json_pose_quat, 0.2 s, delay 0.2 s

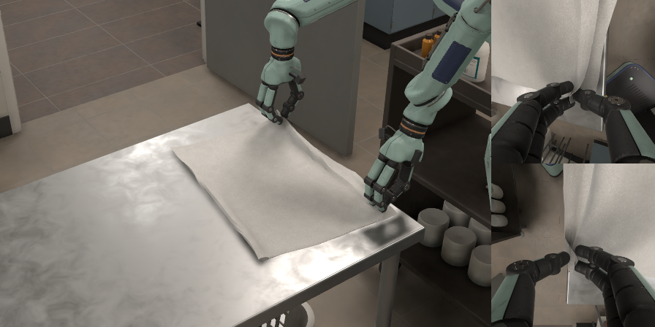R 710 -414 36, 2 2 -100, 71 70 3, 6, tips 0 -17 172, 15 12 174, -15 11 174. L 425 -71 34, 28 27 -92, -65 -65 -39, 0, tips 0 10 175, 15 -8 176, -15 -7 176. Camera 483 1478 1191, 14 -81 -57, -99 -17 0
{"right": {"position": [0.710, -0.414, 0.036], "rotation": [0.005, 0.384, 0.923, 0.014], "gripper": 0.006, "thumb": [0.000, -0.017, 0.172], "index": [0.015, 0.012, 0.174], "middle": [-0.015, 0.011, 0.174]}, "left": {"position": [0.425, -0.071, 0.034], "rotation": [0.183, -0.905, 0.377, -0.077], "gripper": 0.000, "thumb": [0.000, 0.010, 0.175], "index": [0.015, -0.008, 0.176], "middle": [-0.015, -0.007, 0.176]}}

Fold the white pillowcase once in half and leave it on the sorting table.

{"right": {"position": [0.711, -0.413, 0.036], "gripper": 0.012, "thumb": [0.000, -0.021, 0.175], "index": [0.015, 0.013, 0.176], "middle": [-0.015, 0.013, 0.176]}, "left": {"position": [0.426, -0.071, 0.033], "thumb": [0.000, 0.007, 0.175], "index": [0.015, -0.006, 0.175], "middle": [-0.015, -0.006, 0.175]}}
